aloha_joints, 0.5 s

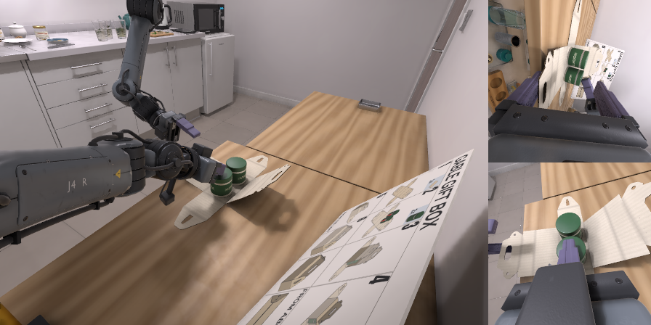R joints -6 33 -77 101 27 -15 13, 232 18 80, 58 60 -56, 72 -69 0, 0. L joints -1 47 -104 83 62 19 -51, 157 173 59, 69 -65 -32, 23 -22 95, 94. Torso joints 677. Base. Camera 192 -498 451, 16 81 -56, 99 -16 6
[-0.012, 0.827, -1.823, 1.450, 1.086, 0.334, -0.884, 1.00, -0.113, 0.581, -1.337, 1.767, 0.471, -0.260, 0.233, 0.00, 0.677, 0.000, 0.000, 0.000]

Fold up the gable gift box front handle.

[0.077, 0.969, -1.868, 1.765, 0.952, 0.130, -1.032, 1.00, -0.112, 0.579, -1.337, 1.759, 0.467, -0.268, 0.234, 0.00, 0.677, 0.000, 0.000, 0.000]
